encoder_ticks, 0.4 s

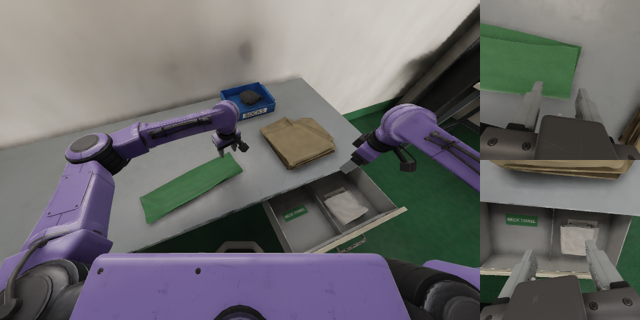R joints 103 91 80 122 -57 -107 27, 415 -393 976, 9 0 -100, 61 -79 6, 70. L joints 81 26 93 95 -69 -109 137, 509 52 918, 10 4 -99, 54 -84 3, 48. Torso joints 752. Base. Head 0 57. Camera 120 -1 1454, 54 0 -84, 0 -100 0
3224,3084,2953,3432,1397,827,2354,70,2975,2344,3109,3131,1268,802,3610,48,752,0,0,2048,2048,2700

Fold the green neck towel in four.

3224,3085,2952,3431,1396,828,2352,70,2962,2298,3090,3059,1300,794,3589,48,752,0,0,2048,2048,2700
